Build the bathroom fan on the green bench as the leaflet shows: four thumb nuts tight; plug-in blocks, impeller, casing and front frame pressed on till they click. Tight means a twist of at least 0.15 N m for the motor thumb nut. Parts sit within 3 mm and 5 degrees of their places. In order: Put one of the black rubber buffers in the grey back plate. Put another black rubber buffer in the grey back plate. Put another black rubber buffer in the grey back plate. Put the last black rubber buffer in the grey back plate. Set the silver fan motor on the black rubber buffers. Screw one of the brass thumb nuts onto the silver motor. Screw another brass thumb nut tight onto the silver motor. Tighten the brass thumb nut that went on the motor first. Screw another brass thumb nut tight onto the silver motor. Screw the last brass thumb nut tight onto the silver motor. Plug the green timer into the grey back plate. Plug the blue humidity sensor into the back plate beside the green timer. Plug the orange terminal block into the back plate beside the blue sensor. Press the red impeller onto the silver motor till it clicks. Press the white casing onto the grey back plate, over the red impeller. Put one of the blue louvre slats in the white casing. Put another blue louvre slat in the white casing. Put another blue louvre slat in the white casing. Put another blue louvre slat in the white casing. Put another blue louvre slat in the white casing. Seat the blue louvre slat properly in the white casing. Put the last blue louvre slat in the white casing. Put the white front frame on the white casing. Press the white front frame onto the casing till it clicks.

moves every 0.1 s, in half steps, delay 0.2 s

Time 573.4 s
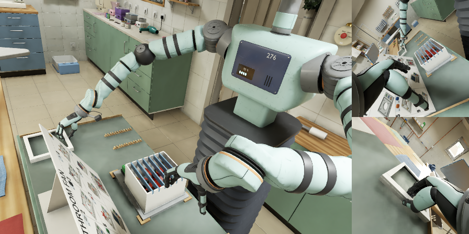C530 R400655449486598490420483443008t513531603i518551604m505552604e473568497 L515600339500600500571500430081t513510603i518411604m503410605e602559329

R542428503497478503500
R563438506497468503500
R576452507496464505500
R581462505496462505500
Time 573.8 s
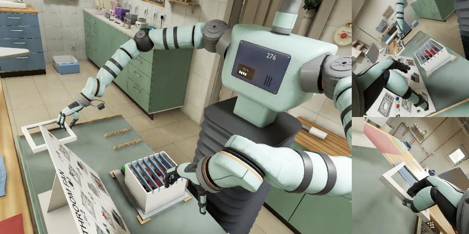C530 R405641450485598487426480435008t513531603i518551604m506552604e471556508 L515600339500600500571500430081t513510603i518411604m503410605e602559329

R582466503496462505500t504532481
R582470503497462503500
R581472500497460503500
R580474496495460502500
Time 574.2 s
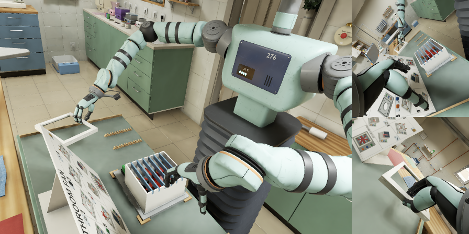C530 R421632450485597481447476418008t513531603i518551604m506552605e475550523 L515599339500600500571500430081t513510603i518411604m503410605e602559329

R579476489495462502500
R578478482497462503500
R579482474497462501500
R578484467497462501500
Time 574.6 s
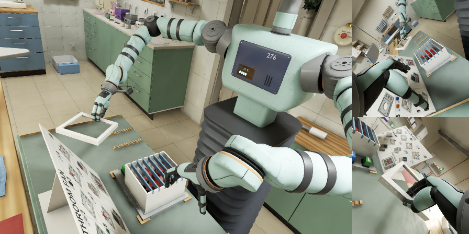C530 R438627449488596475473473408008t512531603i518550604m506552605e478545529 L515599339500600500571500430081t513510603i518411604m503410605e602559329

R575488459498462499500
R576490452498460499500t506531482i498475487m498486493
R574494445500462500500
R573496438500462500500
